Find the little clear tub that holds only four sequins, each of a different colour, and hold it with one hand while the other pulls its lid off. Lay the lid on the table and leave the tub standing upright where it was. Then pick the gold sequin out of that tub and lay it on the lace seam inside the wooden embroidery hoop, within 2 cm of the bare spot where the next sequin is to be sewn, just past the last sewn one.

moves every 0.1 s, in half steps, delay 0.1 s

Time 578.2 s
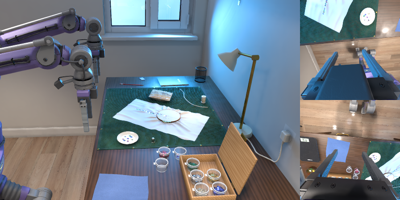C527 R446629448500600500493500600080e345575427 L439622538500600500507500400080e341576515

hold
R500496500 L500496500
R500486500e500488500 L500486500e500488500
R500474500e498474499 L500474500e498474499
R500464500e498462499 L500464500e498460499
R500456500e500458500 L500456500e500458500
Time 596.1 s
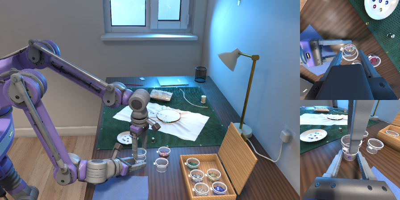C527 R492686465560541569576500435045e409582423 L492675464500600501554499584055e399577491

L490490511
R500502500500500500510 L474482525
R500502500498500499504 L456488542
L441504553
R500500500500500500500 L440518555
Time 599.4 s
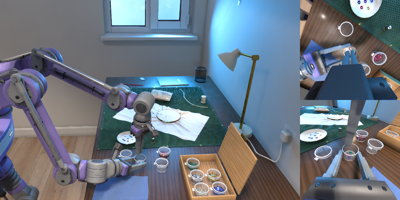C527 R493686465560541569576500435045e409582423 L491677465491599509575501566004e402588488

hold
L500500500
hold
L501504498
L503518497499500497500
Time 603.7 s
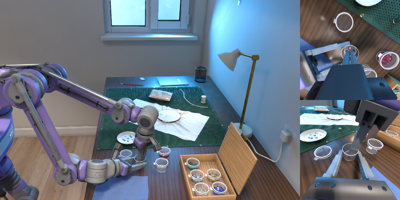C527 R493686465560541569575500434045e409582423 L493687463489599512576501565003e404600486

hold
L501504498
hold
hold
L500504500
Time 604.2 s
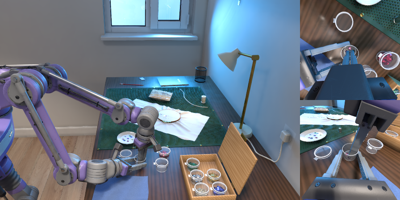C527 R493686465560541569575500434045e409582423 L493687463489599512576501565003e404600486

L499504502502500501500
hold
L499504502
L499504504
hold
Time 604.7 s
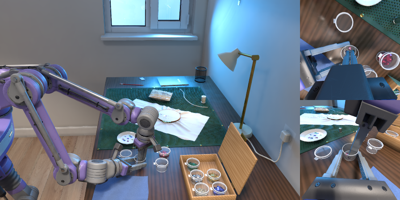C527 R492686465560541569576500435045e409582423 L492687463489599513576500565003e404600486

L501500503
L501498503
L499494502
L496490501500500500507
L496492501
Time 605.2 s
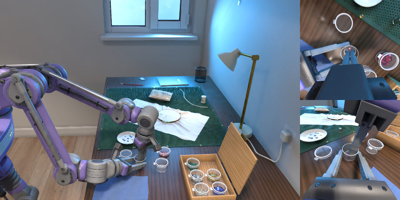C527 R493686465560541569576500435045e409582423 L492687464488599513576500565003e404599486

hold
hold
hold
L500502500
L500504500
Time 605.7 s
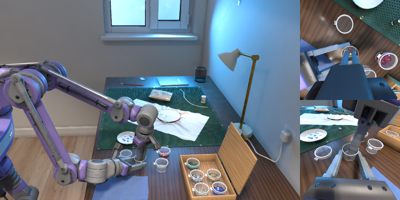C527 R493686465560541569576500435045e409582423 L492686464489599513576500565010e404598486

L500506500
hold
hold
L500502500
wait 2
L500500500500508500500
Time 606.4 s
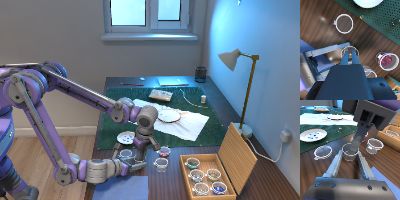C527 R493686465560541569576500435045e409582423 L492687464488599513576500565010e404599486

L499500497500518500500
L499498497500522500500
L499500497500522500500
L500500500500514500500
L500502500
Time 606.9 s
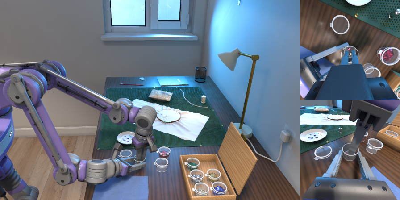C527 R492686465560541569576500434045e409582423 L492687464491599514586500552010e403597486

L500504500
hold
L500506500
hold
hold
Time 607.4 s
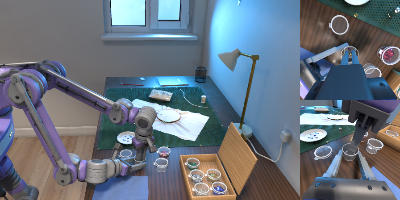C527 R492686465560541569576500434045e409582423 L492687464491599514586500552010e403597486

hold
L501500498
L501498498
L501496498
L500494500
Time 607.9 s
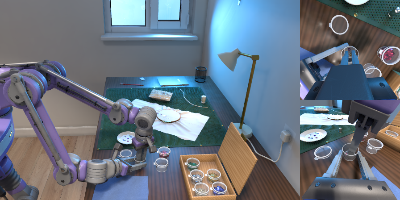C527 R493686465560541569576500434045e409582423 L492687464491599515586500552010e403597486

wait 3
L501498498
L499498497
L499500497
L501502498
hold
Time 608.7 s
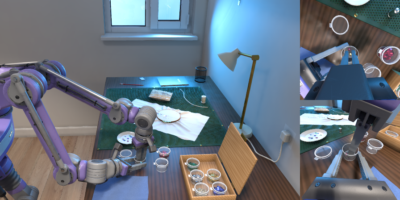C527 R492686465560541569576500435045e409582423 L492687463491599515586500552010e403597486

L500504500
hold
L500506500
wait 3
L501502498
hold
hold
L499502497
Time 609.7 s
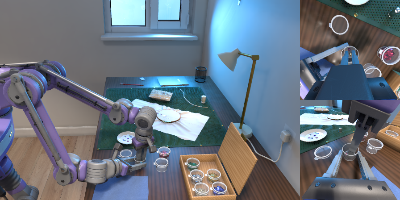C527 R493686465560541569576500434045e409582423 L492687464491599514586500552010e403597486

hold
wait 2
L501504498
hold
L501506498
hold
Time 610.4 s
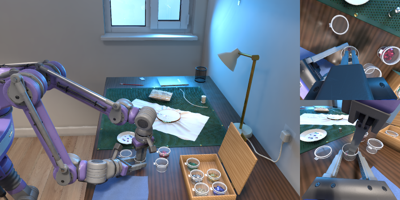C527 R492686465560541569576500434045e409582423 L492687463491599514586500552010e403597486

hold
L500502500498500499500
L498498499494500498500
L498494499493500495500
L498492499493500495500
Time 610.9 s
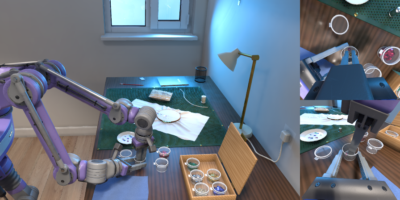C527 R492686465560541569576500435045e409582423 L492687464492599512586501552010e403594487

L500496500
L500500500498500499500
L503502499
L501504498
hold
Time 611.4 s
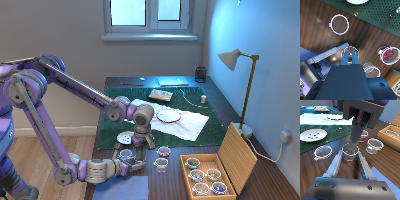C527 R493686465560541569576500435045e409582423 L492687464494599510586500552010e403592487

L500502500
hold
hold
L500500500500508500500
L498500499502514501500
L498502499502512501500
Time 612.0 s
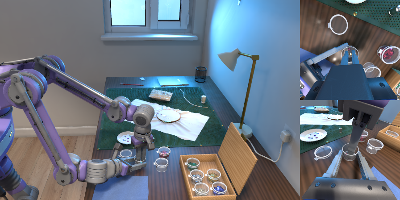C527 R492686465560541569576500435045e409582423 L492687464494599510588500547010e403592487

hold
L500504500
L500504500
L500506500
hold
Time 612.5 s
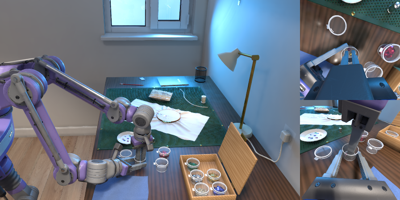C527 R492686465560541569576500435045e409582423 L492687464494599511589500545010e403592487

hold
L500504500500500500497
hold
hold
hold
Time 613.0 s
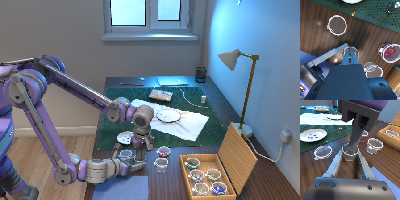C527 R492686465560541569576500435045e409582423 L492687464494599511589500545006e403592487

hold
hold
hold
hold
hold
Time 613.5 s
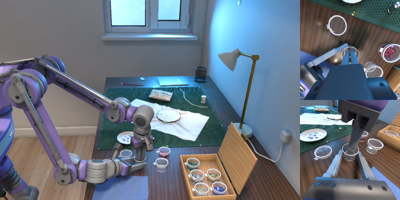C527 R492686465560541569576500435045e409582423 L492687464494599511589500545006e403592487

hold
hold
hold
hold
hold
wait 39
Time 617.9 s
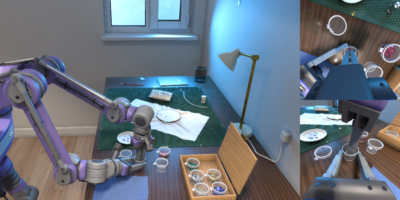C527 R493686465560541569576500435045e409582423 L492687464494599511589500545006e403592487

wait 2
L500502500
hold
L500502500500500500497
hold
L500500500
